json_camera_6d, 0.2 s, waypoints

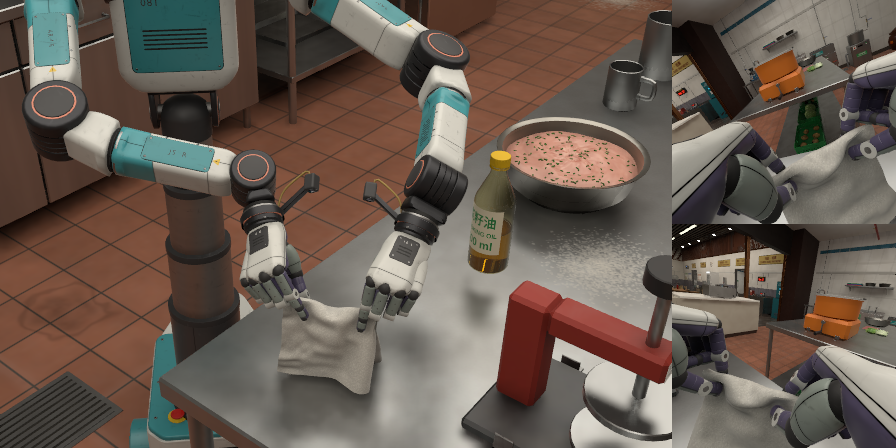R -47 124 1255, 49 86 16, -25 31 -92, 0, tips 16 42 120, 17 58 121, 7 33 71, -8 29 64, -17 31 57. L 41 138 1234, -33 86 39, 25 -31 91, 0, tips 16 -43 120, 16 -59 122, 7 -33 70, -8 -29 64, -18 -31 57. Camera 914, 1 -84 -55
{"right": {"position": [-0.047, 0.124, 1.255], "rotation": [0.838, -0.404, -0.368, -0.251, 0.315, -0.915], "gripper": 0.000, "thumb": [0.016, 0.042, 0.120], "index": [0.017, 0.058, 0.121], "middle": [0.007, 0.033, 0.071], "ring": [-0.008, 0.029, 0.064], "little": [-0.017, 0.031, 0.057]}, "left": {"position": [0.041, 0.138, 1.234], "rotation": [-0.911, -0.397, 0.117, 0.254, -0.315, 0.914], "gripper": 0.000, "thumb": [0.016, -0.043, 0.120], "index": [0.016, -0.059, 0.122], "middle": [0.007, -0.033, 0.070], "ring": [-0.008, -0.029, 0.064], "little": [-0.018, -0.031, 0.057]}}

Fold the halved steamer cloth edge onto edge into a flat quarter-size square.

{"right": {"position": [-0.061, 0.125, 1.219], "rotation": [0.850, -0.459, -0.258, -0.159, 0.243, -0.957], "gripper": 0.000, "thumb": [0.016, 0.047, 0.118], "index": [0.018, 0.052, 0.119], "middle": [0.007, 0.033, 0.071], "ring": [-0.008, 0.029, 0.063], "little": [-0.016, 0.031, 0.058]}, "left": {"position": [0.030, 0.134, 1.205], "rotation": [-0.931, -0.359, 0.068, 0.162, -0.240, 0.957], "gripper": 0.000, "thumb": [0.017, -0.056, 0.114], "index": [0.019, -0.041, 0.115], "middle": [0.007, -0.033, 0.071], "ring": [-0.009, -0.029, 0.063], "little": [-0.017, -0.031, 0.057]}}
